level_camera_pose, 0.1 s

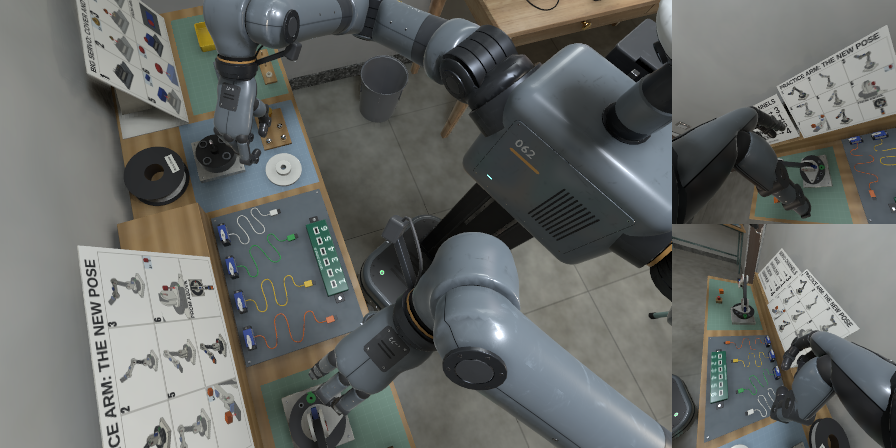R -111 631 373, 21 98 1, -38 9 -92, 13, tips 18 25 107, 26 66 109, 6 43 75, -13 40 66. L 53 531 9, 0 100 0, 75 0 66, 96, tips 17 13 122, 29 -106 123, 6 -107 125, -18 -107 121. Camera 993, 5 94 33, 100 -5 0
R472658343521598501462509408013t500500500i500500500m500500500r500500500 L513633252500600500575500566096t500500500i500500500m500500500r500500500

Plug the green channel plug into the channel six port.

R474670340524597501469508405016t500498500i500502501m500501501
